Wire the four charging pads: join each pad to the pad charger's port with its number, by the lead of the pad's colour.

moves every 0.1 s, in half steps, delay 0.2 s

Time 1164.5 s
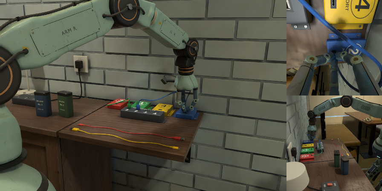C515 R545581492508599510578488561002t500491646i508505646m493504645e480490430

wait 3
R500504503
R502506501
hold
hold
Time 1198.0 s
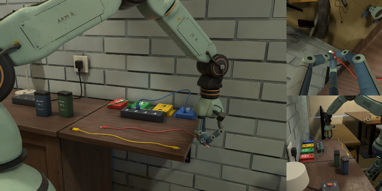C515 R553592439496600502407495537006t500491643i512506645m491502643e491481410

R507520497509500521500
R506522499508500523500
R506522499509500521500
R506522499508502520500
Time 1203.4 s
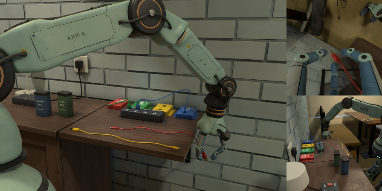C515 R555608444491600503405490529039t500473647i523514647m476514647e496494413

R500500500
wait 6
Rt500505500i496497500m504497500
R501498498t500512500i489494500m511494500
R502496497t500512500i489494500m511494500
Rt500512500i489494500m511494500
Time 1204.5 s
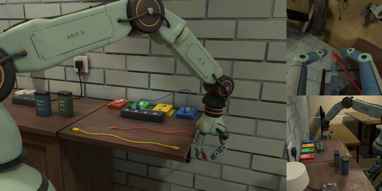C515 R555608444492600503405491529035t500475647i522513647m478513647e496494413

R501498498t500503499i495497498m505497498
R501498498t500504500i496497499m504497499
R501498498t500503499i496497498m504498498
Ri495497498m505498498
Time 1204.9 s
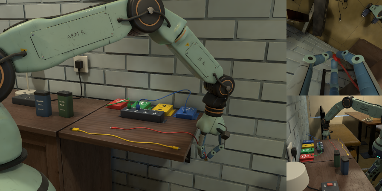C515 R555607444492600503405491529010t500487646i511506646m489506646e496494413

hold
Rt500502499m504498498
Ri496499498
hold
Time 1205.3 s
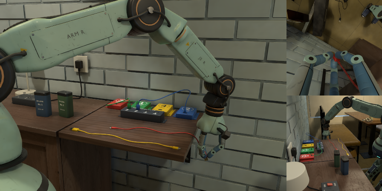C515 R555607444492600503405491529007t500489646i510505646m490506646e496493413

hold
hold
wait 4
R501504498m505499498
R501508498
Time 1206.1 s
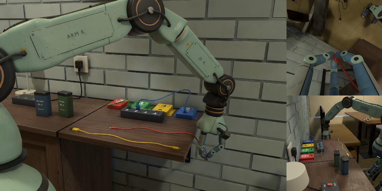C515 R555607444492600503405491529007t500489646i510505646m489505646e496493413

R500510500
R500510500
R500510500
R499510502
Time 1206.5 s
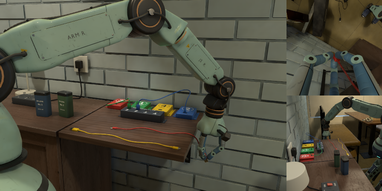C515 R555609443491600503405491529007t500489646i510505646m490506646e497495413

R499510502
R500508500
R500508500
R499510502
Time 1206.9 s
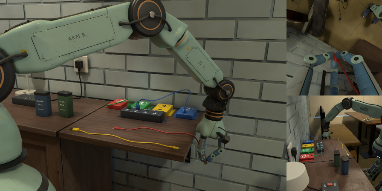C515 R555611443491600503405491529007t500489646i510505646m490506646e497496413

R497510500i495499498
R498510499
R500510500
R499510502
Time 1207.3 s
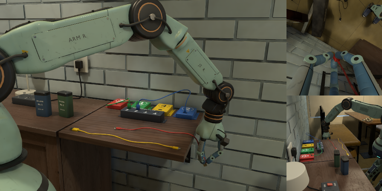C515 R555613444492600503405491529007t500489646i510505646m490506646e497498413

R499508502
R498508499
hold
R500502500
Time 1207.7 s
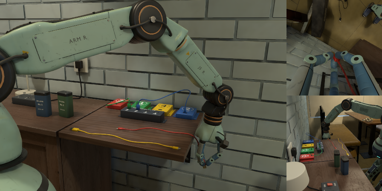C515 R555615444491600503405491529007t500489646i510505646m490506646e497499414

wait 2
Rt500501500i496499499m503499499
Rt500501500i499500500m501500500
Rt500499500i501501500m499501500
Rt500496500i503502500m497502500
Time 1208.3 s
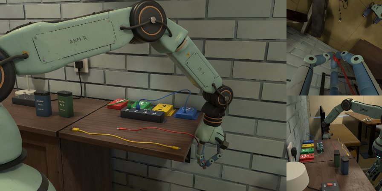C515 R555615444492600503405491529007t500489646i510505647m489506646e498499414

Rt500494500i504503500m496503500
Rt500488500i510506500m490506500
Rm492505500
hold
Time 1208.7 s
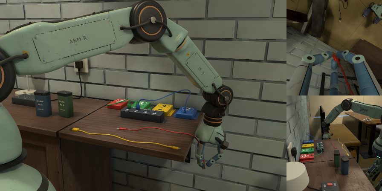C515 R555615444492600503405491529018t500483646i514508646m485509646e498499414

hold
hold
hold
hold
